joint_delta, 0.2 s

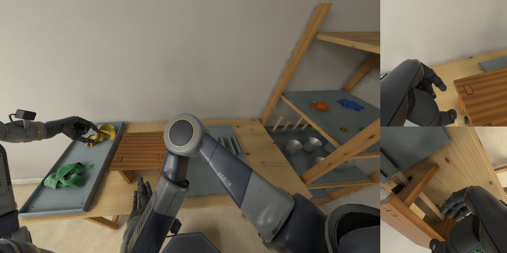R joints -43 92 -126 99 -137 98 136, 324 155 1006, 95 28 11, 13 -4 -99, 47, tips 15 16 124, 21 77 125, 4 78 125, -13 78 121, -27 80 109. L joints 71 55 -39 90 80 -92 10, 486 357 1115, 4 -57 -82, -100 0 -5, 22, tips 15 -21 125, 15 -72 126, 6 -43 74, -10 -40 66, -22 -39 60. Torso joints 630. Base. Camera 115 -3 1495, 72 -6 -69, -8 -100 0

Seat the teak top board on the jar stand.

done
